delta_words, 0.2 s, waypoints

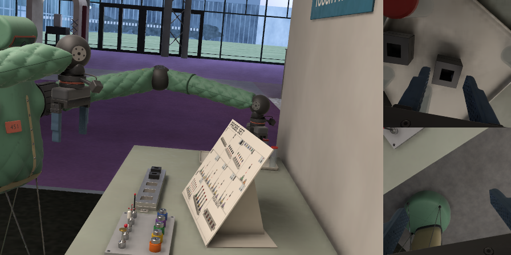R -292 280 1266, 0 100 0, -34 0 -94, 110. L 311 486 2097, 0 100 -1, 36 0 -93, 46. Base. Camera 1375, 1 19 98, 100 -8 0

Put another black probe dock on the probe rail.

R away 1 tipaway 0 L down 17 cw 1 B500500501
